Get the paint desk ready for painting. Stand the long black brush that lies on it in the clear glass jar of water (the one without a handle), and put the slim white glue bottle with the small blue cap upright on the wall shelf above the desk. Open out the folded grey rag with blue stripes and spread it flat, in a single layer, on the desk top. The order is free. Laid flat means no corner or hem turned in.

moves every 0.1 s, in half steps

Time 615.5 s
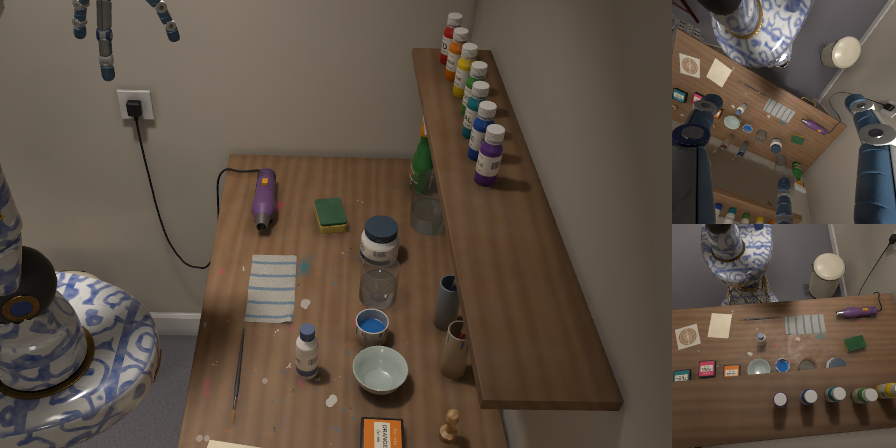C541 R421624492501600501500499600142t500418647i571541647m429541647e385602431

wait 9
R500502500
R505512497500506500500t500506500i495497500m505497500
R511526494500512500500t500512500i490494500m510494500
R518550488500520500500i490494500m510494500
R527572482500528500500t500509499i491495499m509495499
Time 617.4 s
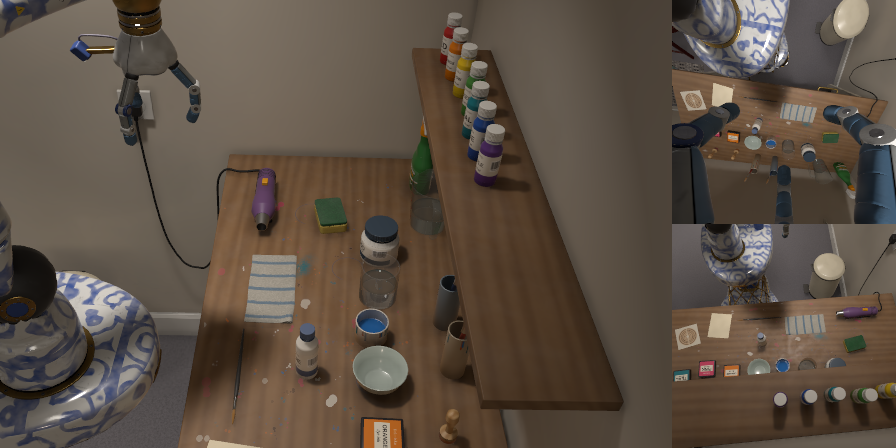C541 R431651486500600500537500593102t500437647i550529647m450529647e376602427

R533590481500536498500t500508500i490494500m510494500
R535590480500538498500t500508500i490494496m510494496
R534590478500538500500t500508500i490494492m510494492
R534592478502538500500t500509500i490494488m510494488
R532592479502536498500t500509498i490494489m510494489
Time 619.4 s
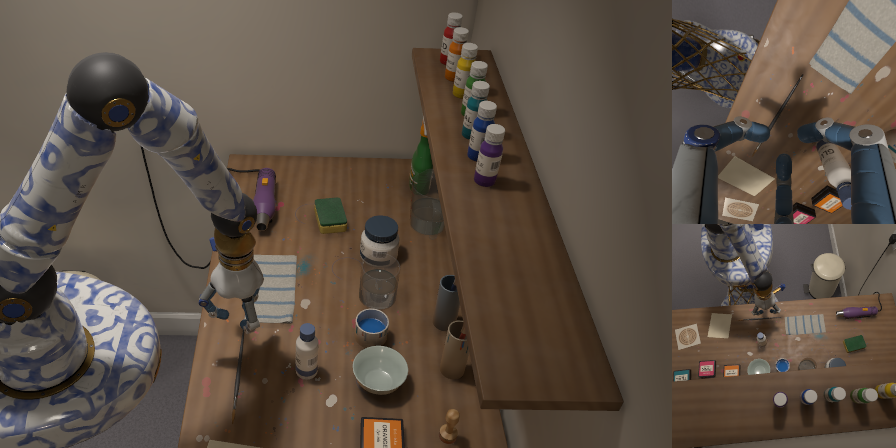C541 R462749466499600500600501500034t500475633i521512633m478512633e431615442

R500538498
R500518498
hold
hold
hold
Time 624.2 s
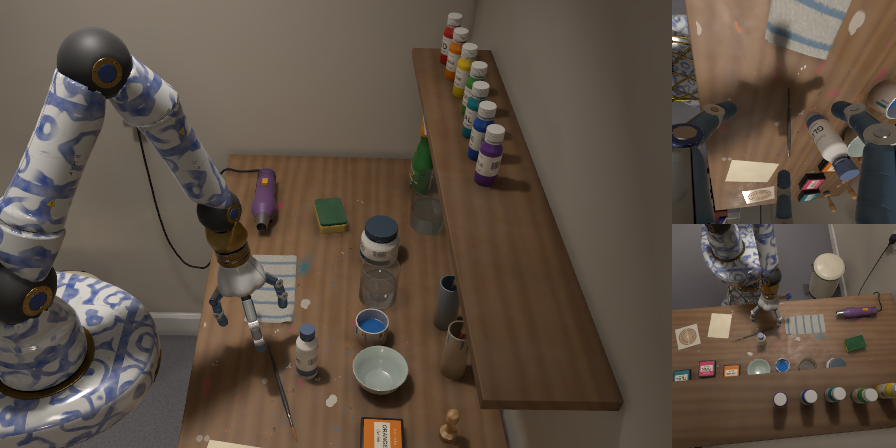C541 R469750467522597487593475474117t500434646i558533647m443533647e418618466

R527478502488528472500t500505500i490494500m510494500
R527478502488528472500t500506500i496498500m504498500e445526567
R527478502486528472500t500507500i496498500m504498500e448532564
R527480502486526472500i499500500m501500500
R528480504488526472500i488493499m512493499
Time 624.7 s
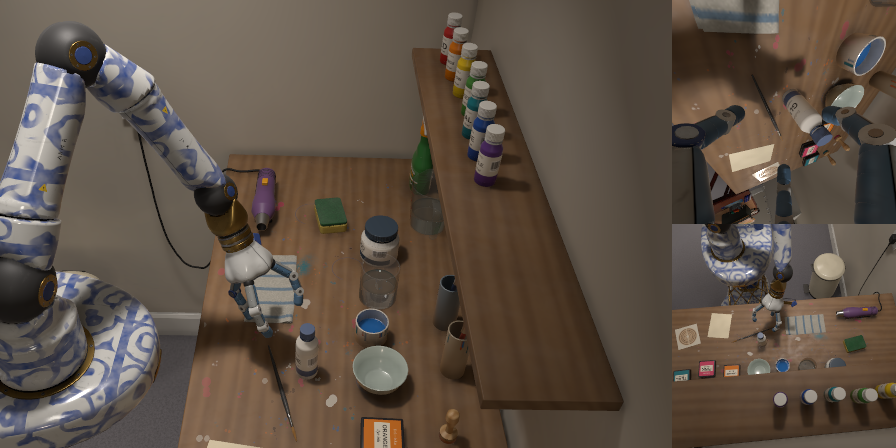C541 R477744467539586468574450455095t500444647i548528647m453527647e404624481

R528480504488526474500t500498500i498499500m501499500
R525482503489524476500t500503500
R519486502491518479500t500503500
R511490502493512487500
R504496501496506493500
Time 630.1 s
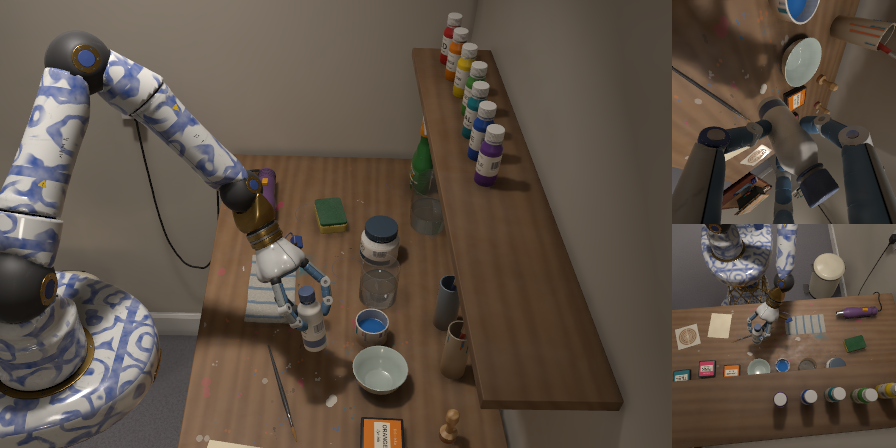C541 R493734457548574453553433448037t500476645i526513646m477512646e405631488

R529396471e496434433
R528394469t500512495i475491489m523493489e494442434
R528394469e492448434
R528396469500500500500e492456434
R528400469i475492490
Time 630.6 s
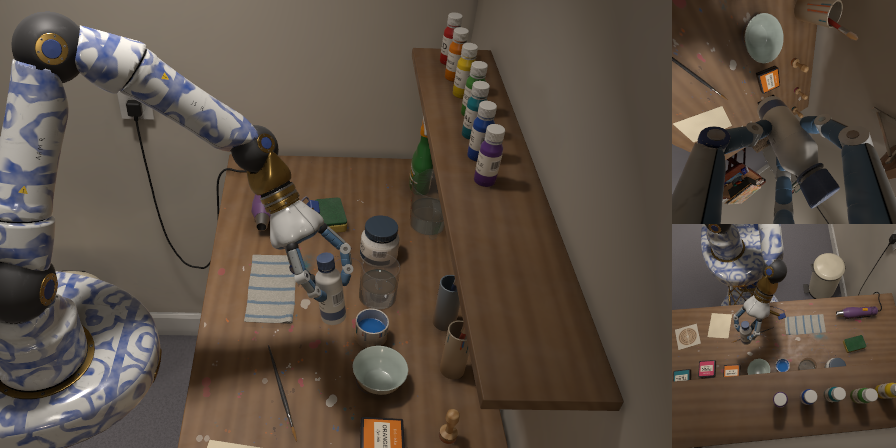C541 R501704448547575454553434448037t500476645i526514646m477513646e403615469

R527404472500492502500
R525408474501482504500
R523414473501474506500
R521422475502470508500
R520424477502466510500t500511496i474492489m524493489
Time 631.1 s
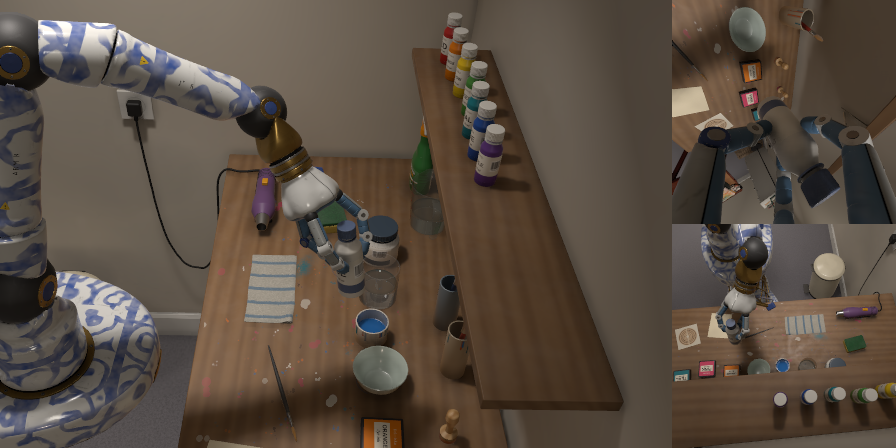C541 R507681441551578465566438459037t500476645i526514646m477513646e400605448

R519422475504464509500
R519420475504462509500
R521420475504462509500t500510496m523494490
R522422477504462509500
R522424477504464509500
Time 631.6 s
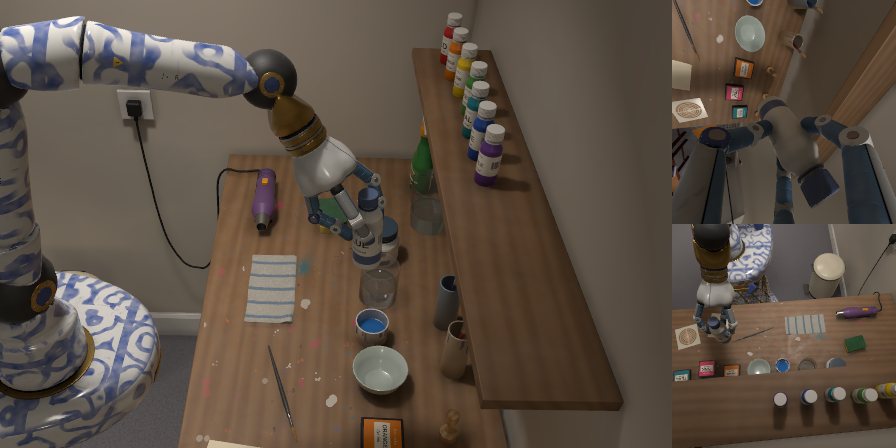C541 R512661435553584486582446482037t500477645i526515646m477513646e399603433

R522424477504464509500m525493489
R526426478504466509500
R543438483502470508500
R565456488501478506500
R587476496500488502500t500509497i474492489m525494489
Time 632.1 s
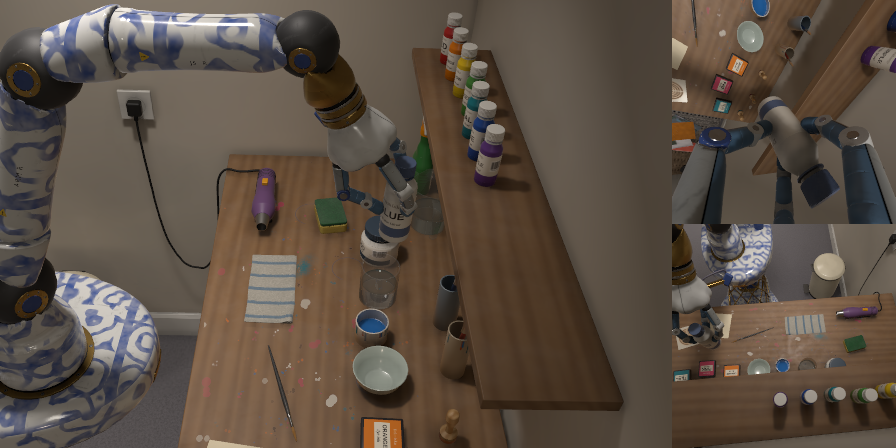C541 R521646432548588500588452501037t500477645i526515646m477513646e412606440

R600492499
R607500502t500508497
R607504504m524494489
R595510502502500498500i474493489m524495489
R572520501t500507497i475493489
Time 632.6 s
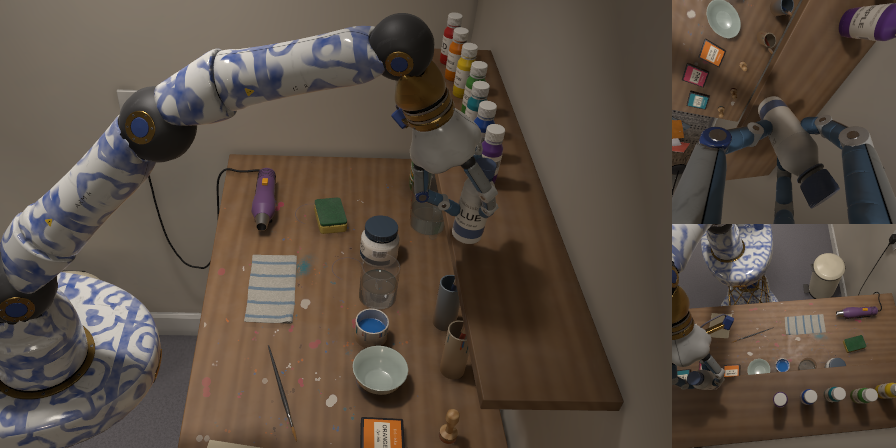C541 R549647432547588501588453503037t500477645i526515646m477514646e444624439

R547522500
R527518500m523495490
R513510501
Ri474493489m524495489
hold
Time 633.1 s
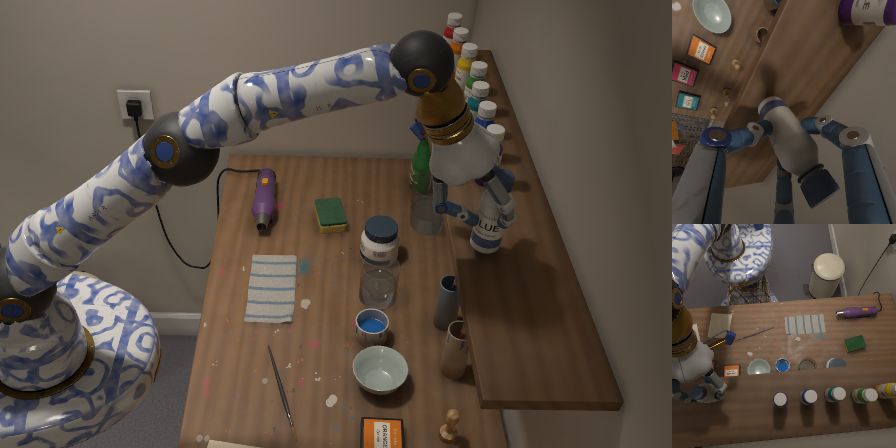C541 R554650432548588501588452503037t500477645i526515646m477514646e451632436

hold
Rt500506498
R500500500
R500504500m525495489
R498508500i474494489
R498510500m524495489
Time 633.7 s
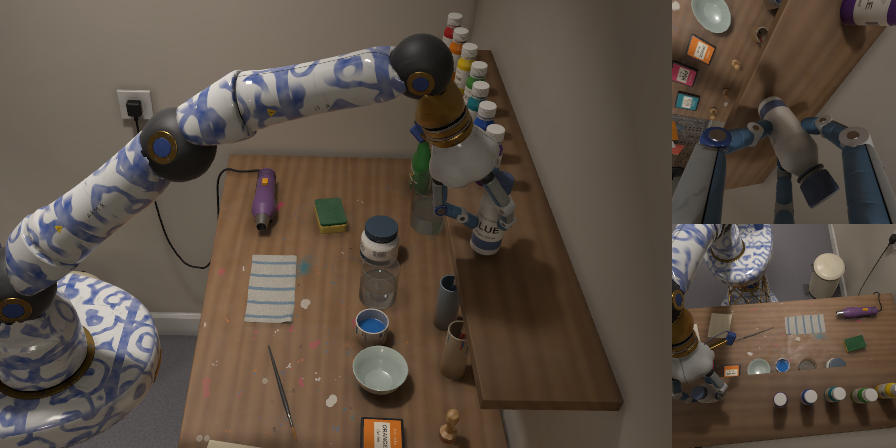C541 R554652432548588501588452503037t500477645i526516646m477514646e450631437

R498510500
R500510498
R500510500t500505498
R498510500i475494489
R500498500
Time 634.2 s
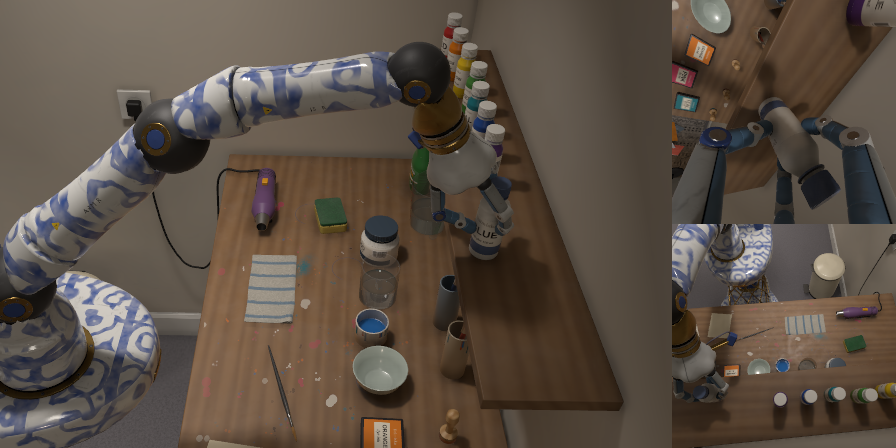C541 R554654432549587501587451503038t500477645i525516646m477514646e448629439

hold
hold
hold
hold
hold
Ri481492492m518493492
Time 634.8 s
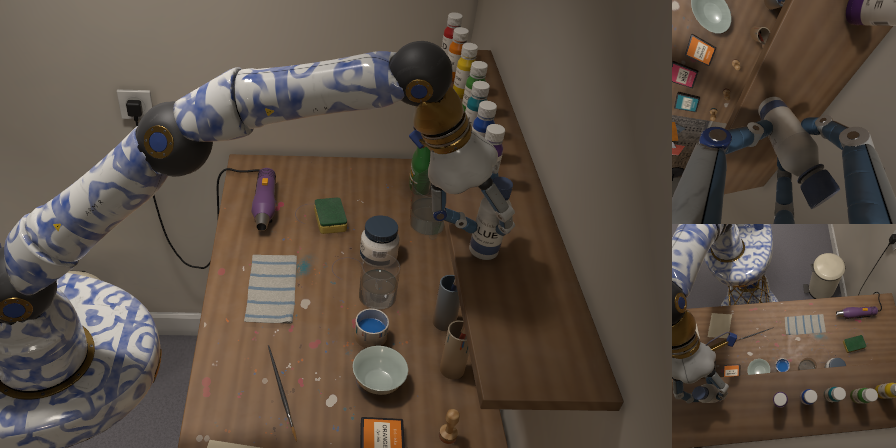C541 R554654432548588501588452503038t500477645i525516646m477514646e449629439

Rt500502500i492498498m508498498
Rt500499500i500501500m500501500
Rt500499500i501501500m499501500
Rt500498500i501501500m499501500
Rt500498500i501501500m499501500
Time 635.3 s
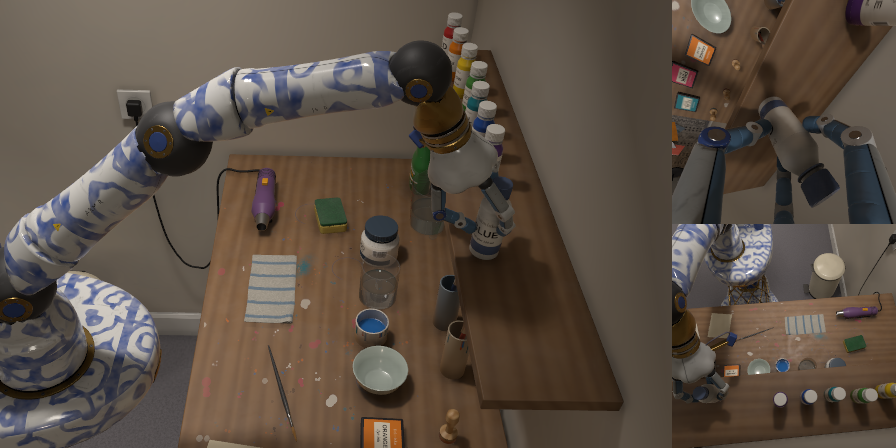C541 R554654432548588501588452503042t500475646i528517646m475515647e449629439

Rt500494500i504503500m496503500
Rt500487501i510506500m491506500
Rt500482501i513507500m487508500
Ri509505500m489506500
Ri504502500
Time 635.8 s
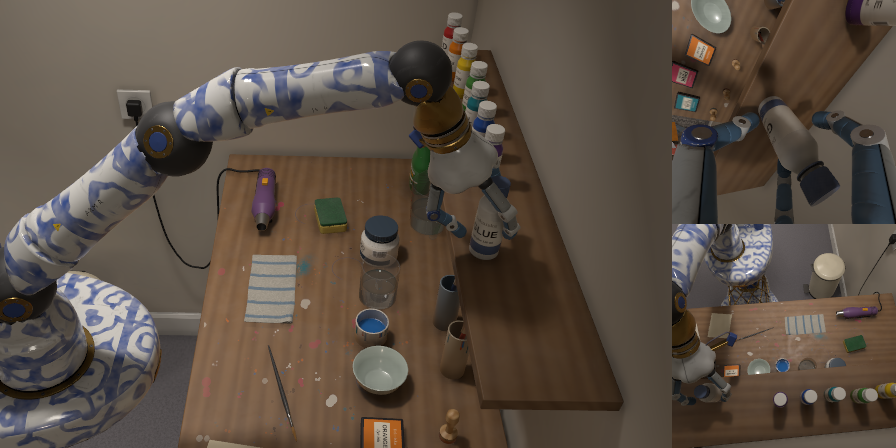C541 R554654432548588501588452503071t500458647i539523647m464522647e449629439

Rt500497500
R498500500i500499500
R492498500
R480494500
R461488498
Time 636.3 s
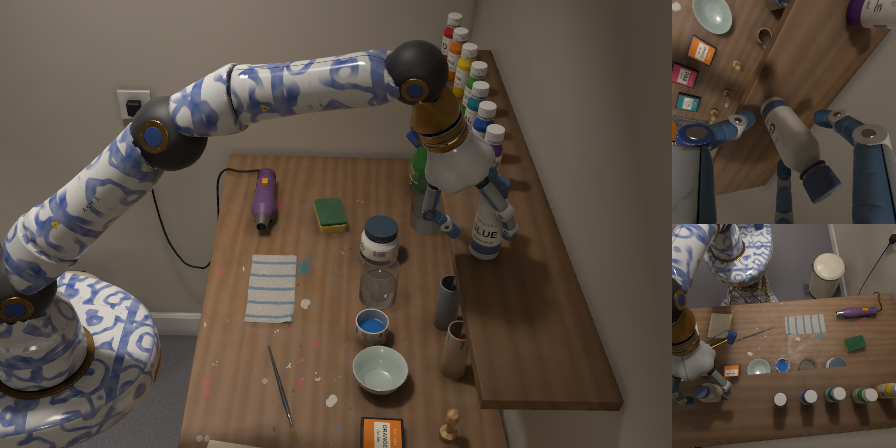C541 R552653432548588502587452503075t500455647i540523647m461523647e446627440

R442480498
R424476498
R414474498
R407470497
R405470498
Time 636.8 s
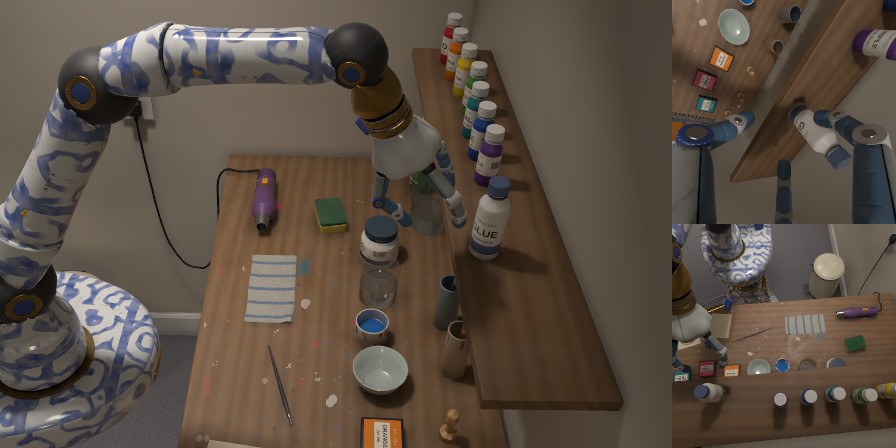C541 R533647432549587502587451503075t500455647i540523647m461523647e424612442

R424476498498500502500
R451484498
R479492498
hold
R498498500
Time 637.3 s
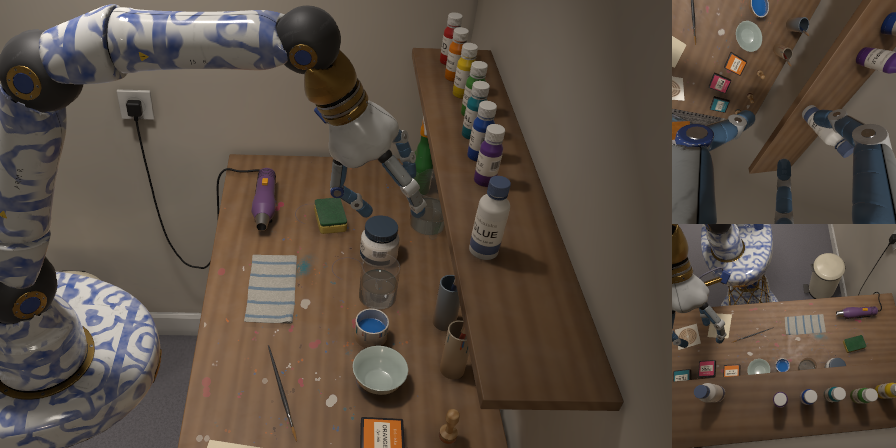C541 R521644431549587501587451503075t500455647i540523647m461523647e412606439

hold
hold
Rt500495501i503502501m496502501
Rt500485503i513508503m486508503
Rt500474502i524514502m476514502
Rt500470499i527516499m474515499
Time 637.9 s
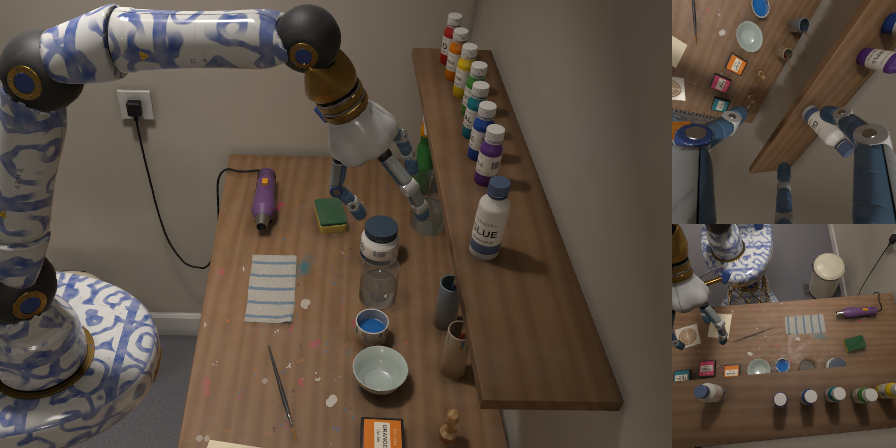C541 R521644431548588501587452503103t500441650i551530649m448530650e412606439

Rt500480498m481511497
Rt500487497i510506497
Rt500493499
Rt500496499
Rt500502500i499500500m501500500
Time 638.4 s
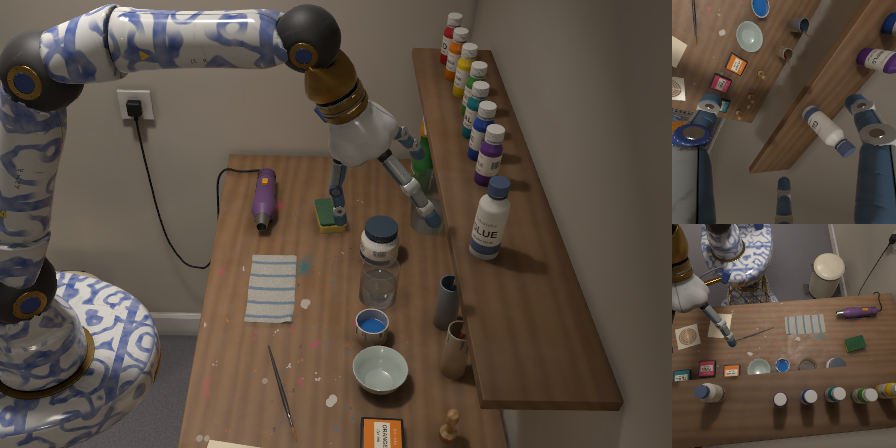C541 R521644431548588501588452503142t500416647i571541647m430541647e412606439

R496508501500500502500t500514500i494497500m506497500
R489522506499498504500i489494500m510494500
R480544512499496506500t500511500i490494500m509494500
R469564519498494511500t500507499i491494499m509494499
R462580524499494513500t500505500i490494500m509495500
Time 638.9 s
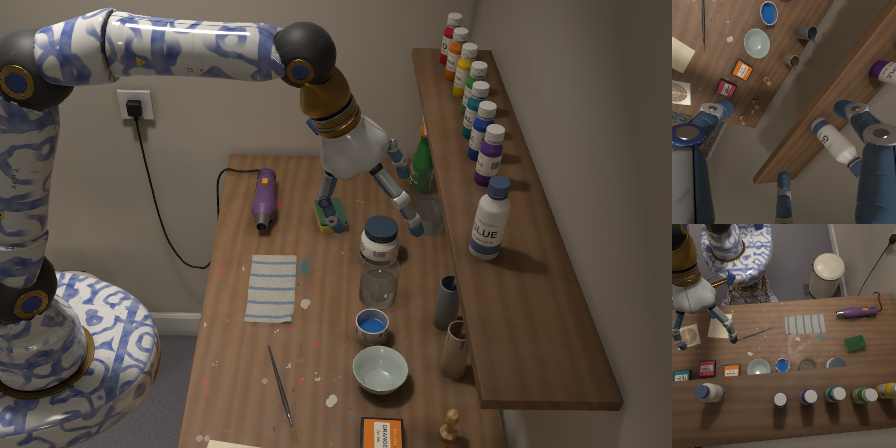C541 R517652434544590502590456506120t500432647i559534647m441534647e409605438

R459590527499494515500t500504500i490494500m510495500
R456592526497492515500t500505500i489494500m510494500
R458590525497492515500t500507500i490494500m510494500e494500509
R459590527497492517500t500508500i490494500m510494500
R457592528497494517500t500508500i490494498m510494499
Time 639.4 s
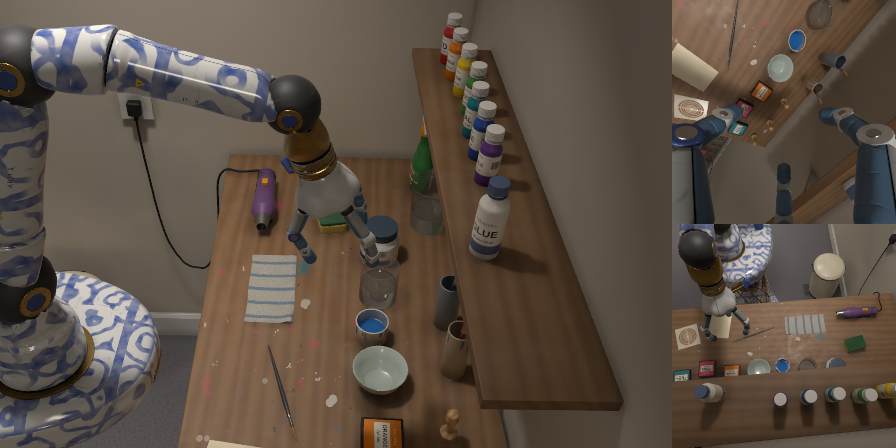C541 R508674440534594502593466512094t500440647i545526647m454526647e406605439

R456592526497494515500t500508500i490494494m510494495
R458590525499492515500t500508500i490494490m510494491
R458590525499492516500t500509500i489494488m511494487
R458592525497494517500t500510496i490494491m510494490
R456592526497494515500t500512491i491495495m510495494
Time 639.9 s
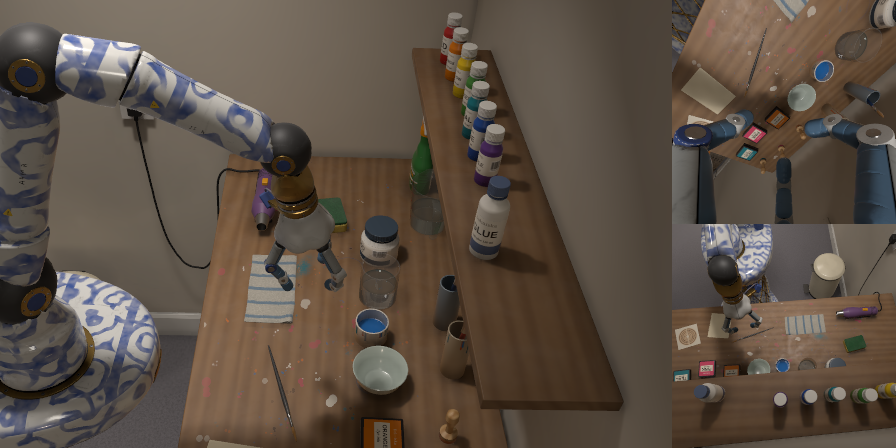C541 R496699447520598502596480518060t500453647i529517635m471517636e409606443

R459590527499492515500t500512488i497499498m503498498
R459590527499492515500t500512490i497498500m504498500
R458592525499492515500t500510494m502499500e534524542
R458592525499494515500t500508497
R462588522499494513500t500500502i498499499m502499499
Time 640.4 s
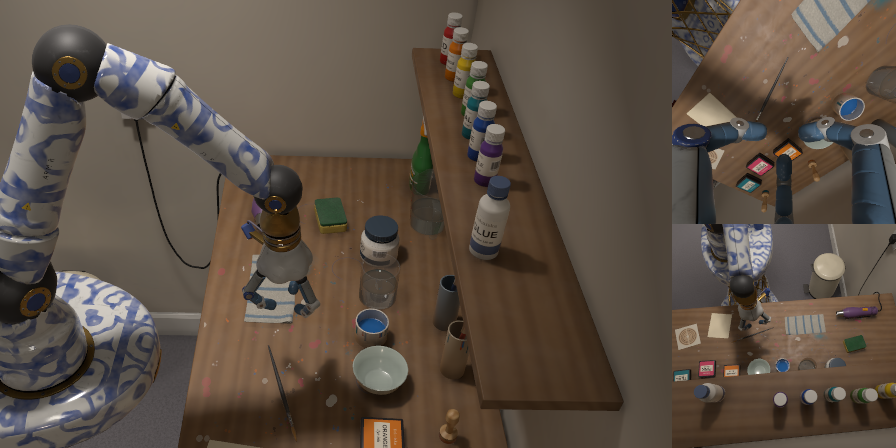C541 R484726455506600501597494525037t500472633i522513633m478513633e417612453

R473588516498494511500t500493503i499500500m501500500
R482588510499496506500t500498499
R490584502501498504500t500505497
R495578497
R499562496
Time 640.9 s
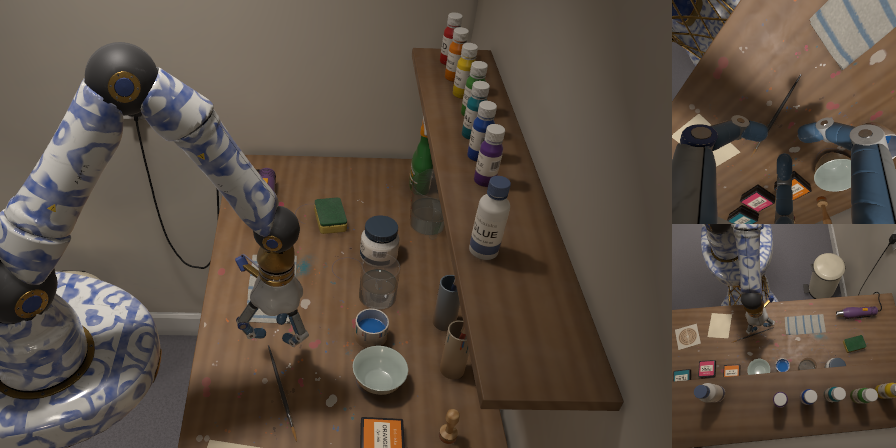C541 R480746457500600500596500528036t500472633i521513633m479513633e430621460

R501542496
R500522498
hold
R500500500
hold
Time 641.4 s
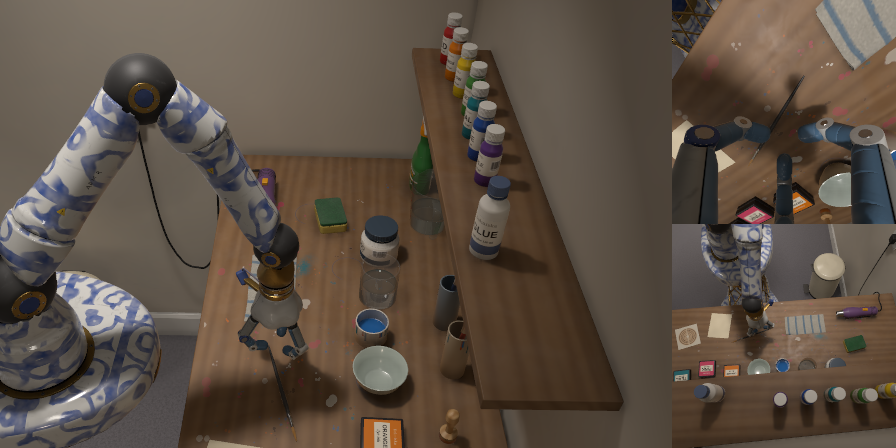C541 R480754457500600500596500528034t500475632i521513633m479513633e434624460

hold
R502506498
R501516496
R503534493500502500500
R504546491
R506552491500502500500
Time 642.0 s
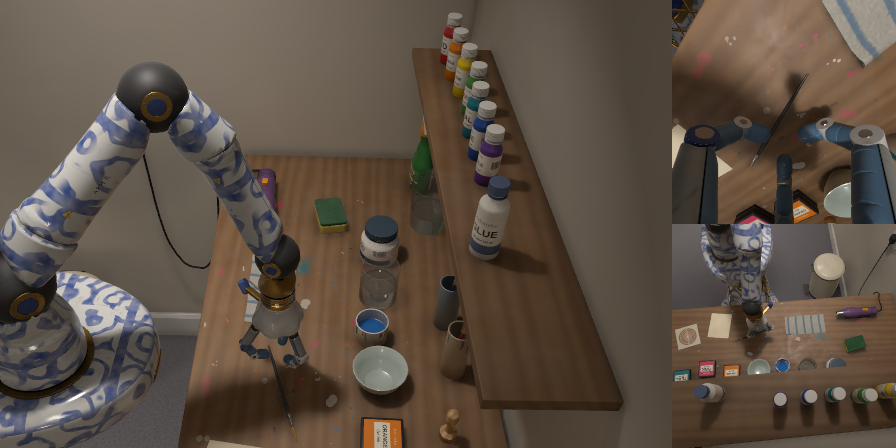C541 R480761455500600500596500527034t500475632i521513633m479513633e439628460

R505550493
R501542496e527530502
R500534498
R500524500
R500514500
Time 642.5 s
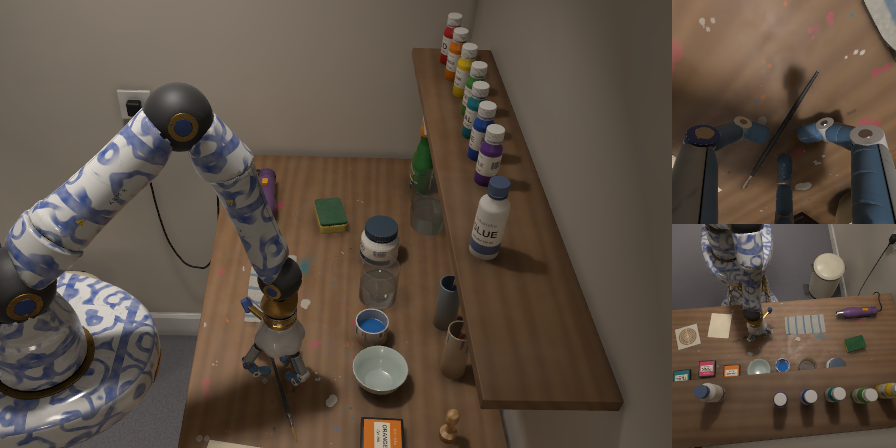C541 R481771454500600500596500527034t500475632i521513633m479513633e446636460

hold
hold
R500500500
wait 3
R500502498
R500506498
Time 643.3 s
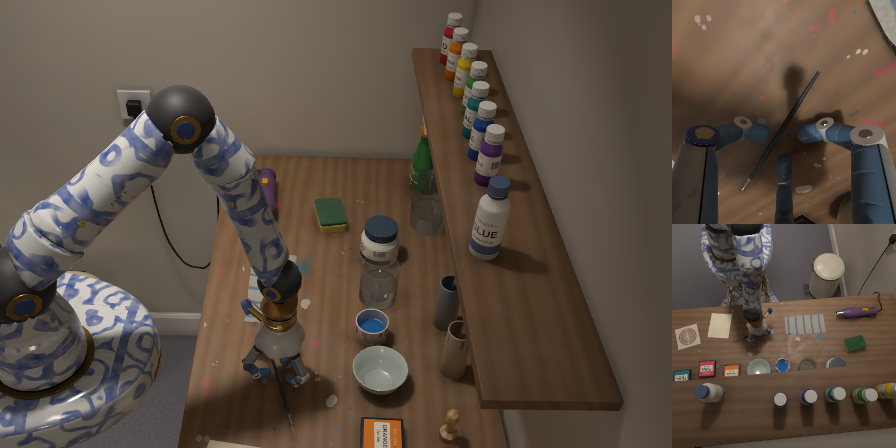C541 R481772454500600500596500527034t500475632i521513633m479513633e446636460

R500510500
R500512500
R500512500
R500512500
R500510500
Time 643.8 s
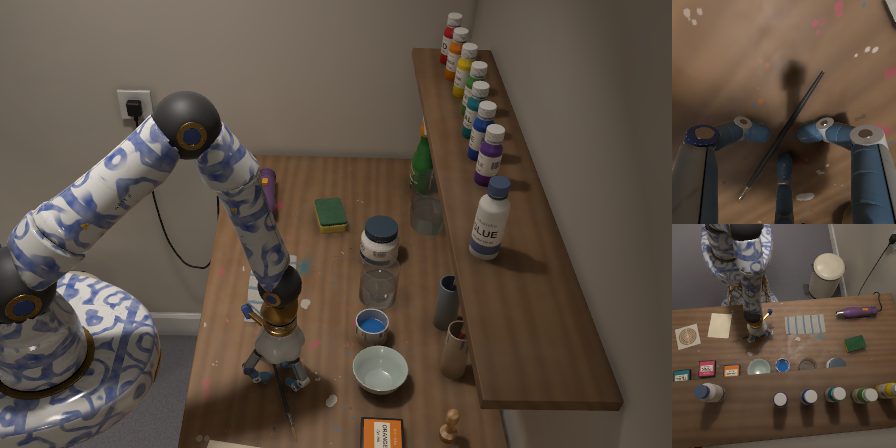C541 R481775454500600500596500527034t500475632i521513633m479513633e448638460

R500510500
R500500500m499500500
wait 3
Ri501500500
hold
Rt500503500i498498500m503498500
Rt500505500i496497500m504498500
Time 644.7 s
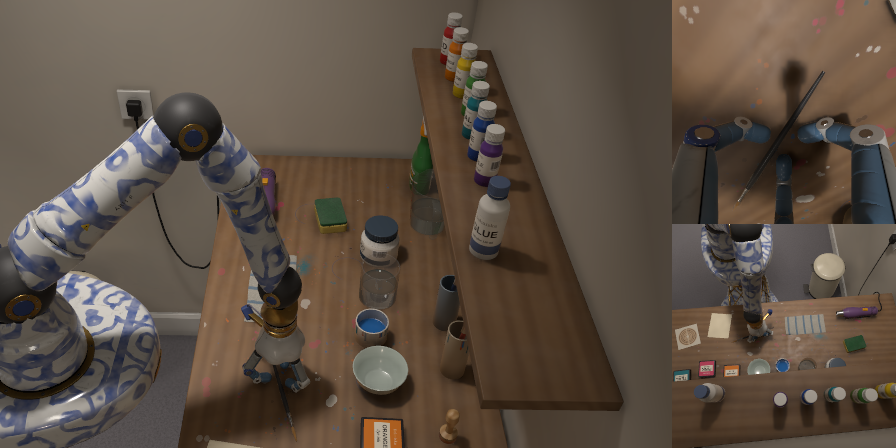C541 R481776454500600500596500527034t500475632i522513632m478513632e449638460

Rm504498500
Rt500503500i496498500m504498500
Rt500503500i496498500m504498500
Ri496498500m504498500
Rt500503500i496498500m504498500
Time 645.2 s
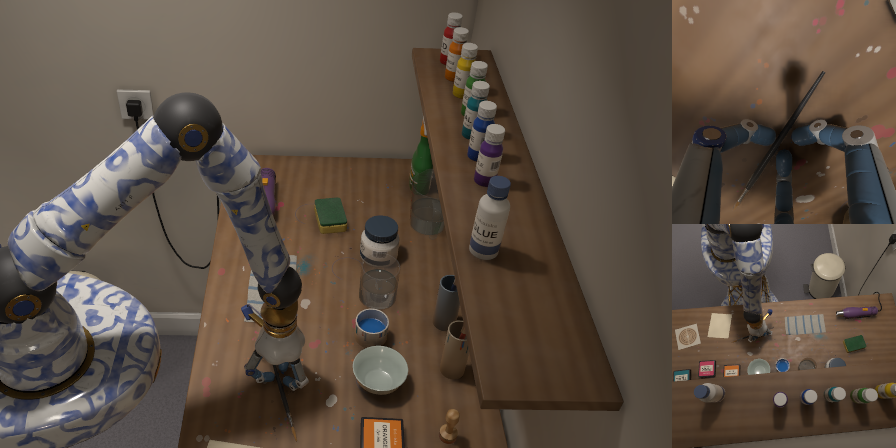C541 R481776454500600500596500527020t500482632i515509632m484509632e449638460

Rt500504500i496498500m504497500
Ri496498500m504497500
Rt500504500i496498500m504497500
Rt500504500i496498500m504498500
Rt500504500i496498500m504498500
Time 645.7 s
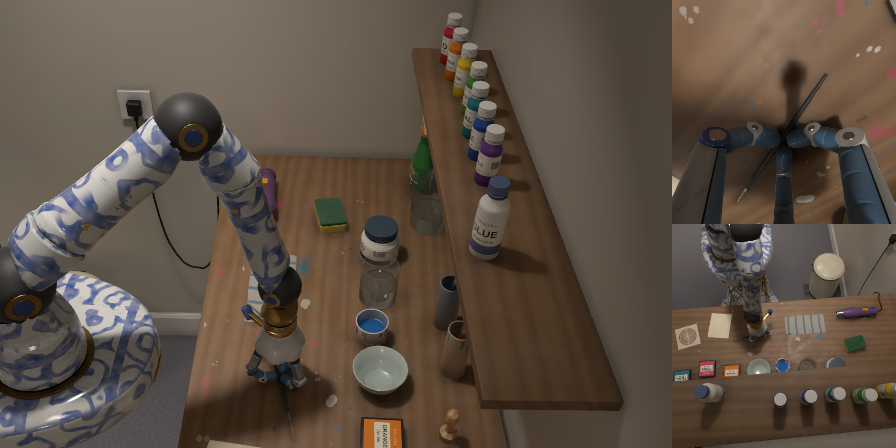C541 R481776454500600500596500527008t500487632i510506632m490506632e449638460

Rt500499500i496498500m504498500
Ri496497500m504497500
Ri496497500m504497500
Rt500501499i499499499m501499499
Rt500504498i497498497m503498497
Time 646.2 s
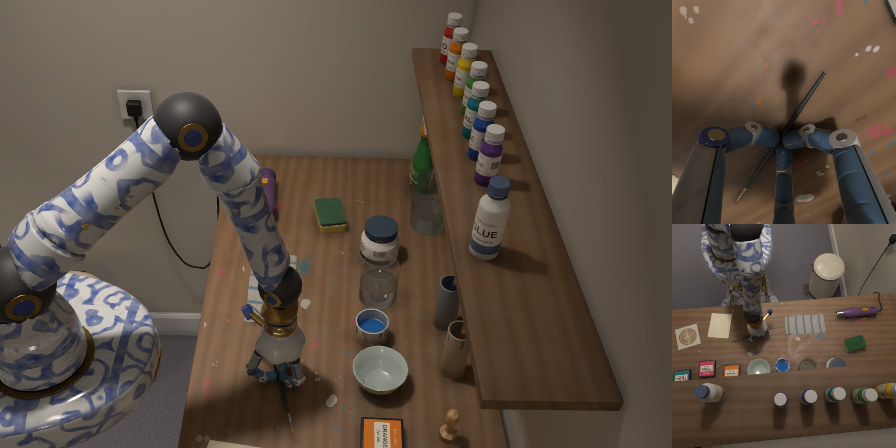C541 R481775454500600500596500527004t500485633i507504633m493504633e449638460

Rt500505498i496498496m504497496
hold
hold
R500494500
R500486500
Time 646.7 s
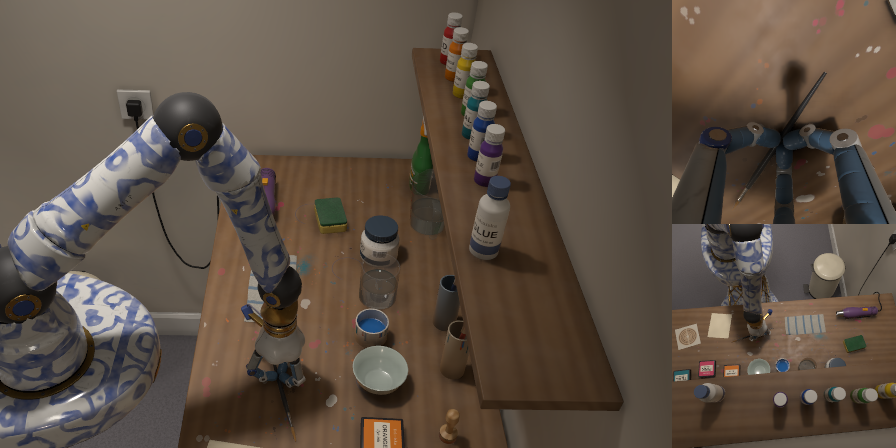C541 R481775454500600500596500527004t500487632i507504633m493504633e448638460

R502468502
R505448505
R510426510
R515410513
R518402517
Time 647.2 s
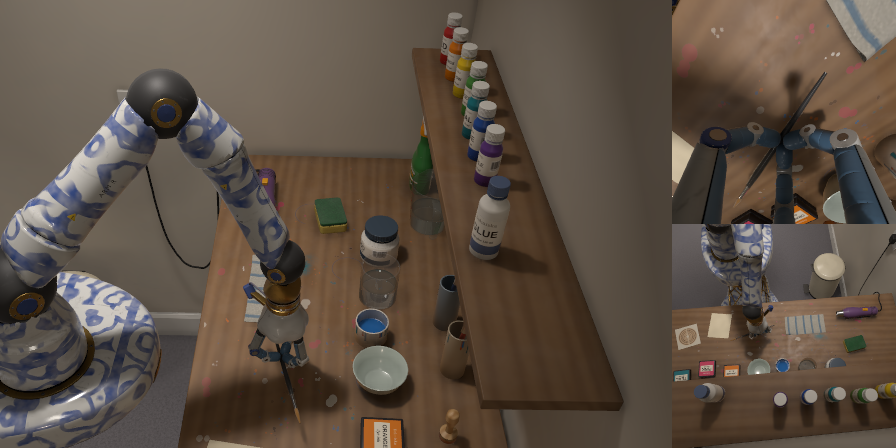C541 R483760456500600500596500527004t500487632i507504633m493505633e439629461

R518398519
R521394520
R523396520500502500500e449464499
R525408523504506499500
R531424528508510498500
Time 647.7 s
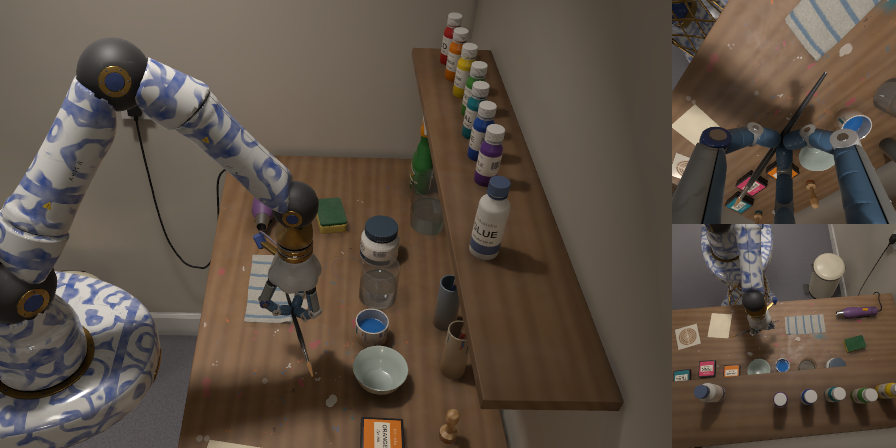C541 R488734461501600502597499525004t500487632i507504633m493505633e425618460

R538448533516514497500
R543466540521520493500
R546476545525524493500
R549480547527526490500
R548482545528526490500
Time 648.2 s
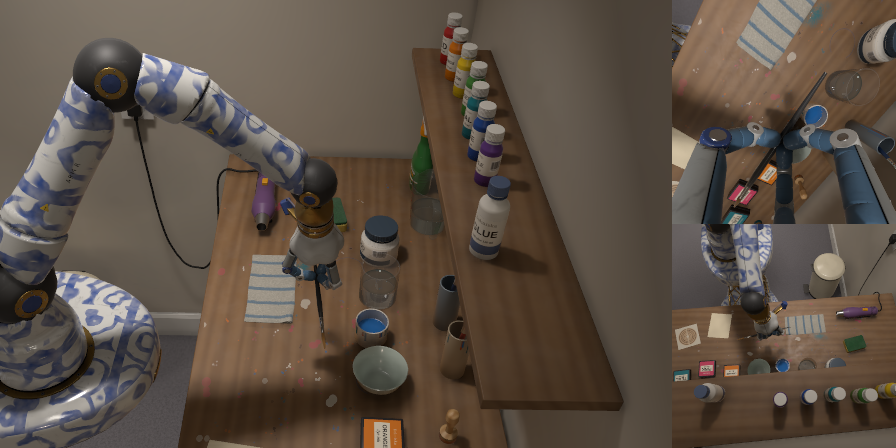C541 R499724472508598519599491506004t500487632i507504633m493505633e427618457

R546482545528526490500
R546482545529526492500
R546482545528526490500
R548482545528526490500
R548482545528526490500
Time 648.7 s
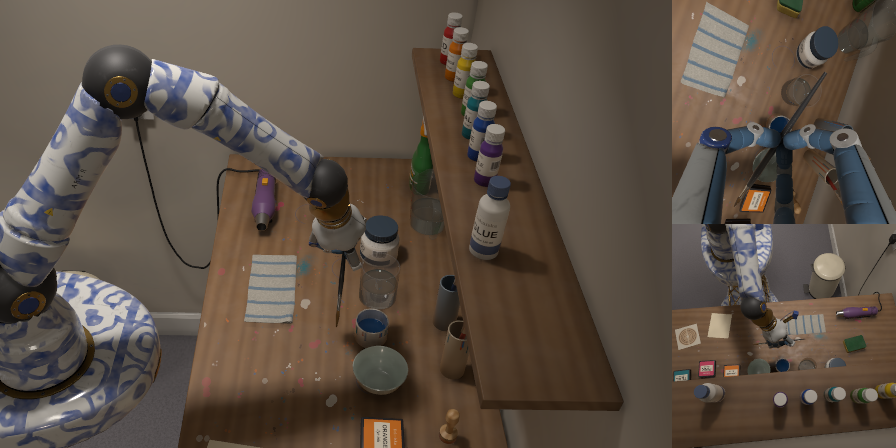C541 R512719485522590539597485480004t500487632i507504633m493505633e430619454

R549482547528526490500
R546482545528526490500e510508498
R546482543528526490500
R546482545528526490500
R547482547528526490500
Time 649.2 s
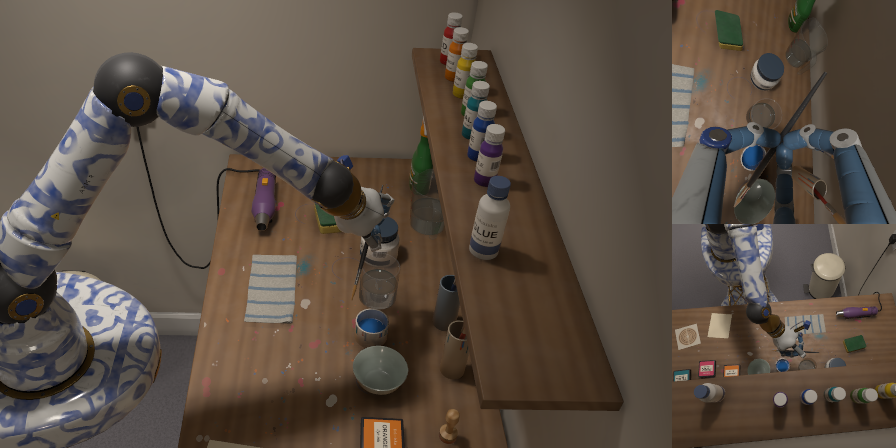C541 R525714497539576552588486455004t500487632i507504633m493505633e433621454

R547484547528526490500
R547482547528528490500
R547482547528528490500
R546484545527526490500
R546486543527526490500
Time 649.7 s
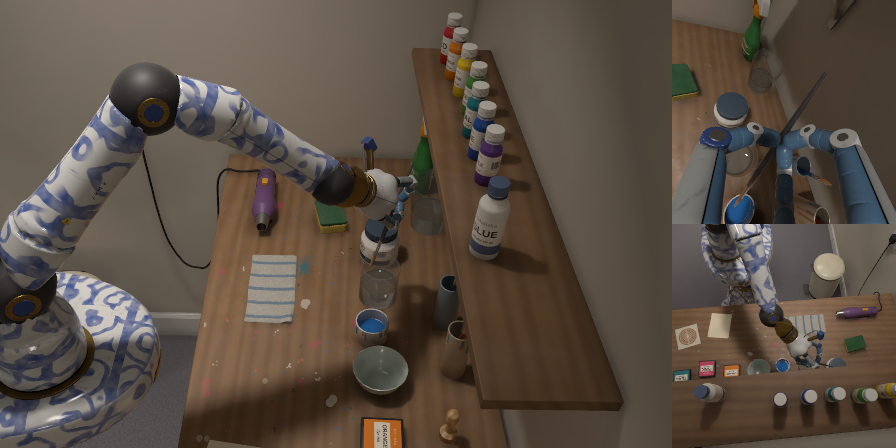C541 R537708510557558558574493433004t500487632i507504633m493505633e438625455

R539500539523522491500
R531512532519518492500
R520522518511512496500
R510524508505506497500
R502516502
